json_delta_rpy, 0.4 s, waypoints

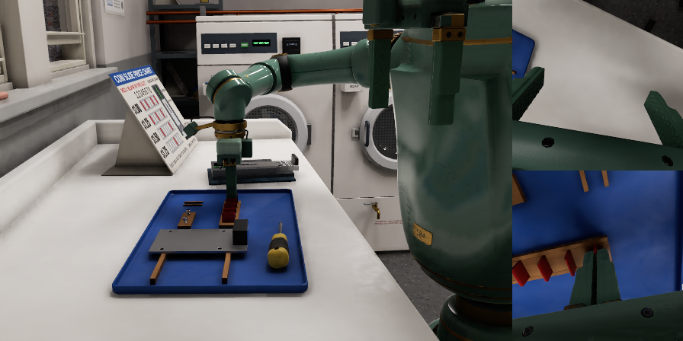R 438 -276 35, 0 0 -100, -27 -96 0, 2. L 370 293 286, 0 0 -100, 0 100 0, 110. Base. Camera 646 770 355, -23 -94 -25, -97 25 -2

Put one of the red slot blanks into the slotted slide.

{"right": {"position": {"x": -2.7, "y": -6.1, "z": 29.1}, "rotation": {"roll": -0.1, "pitch": 0.0, "yaw": -0.1}, "grip": 0.03}, "left": {"position": {"x": -0.1, "y": -0.2, "z": 0.1}}}
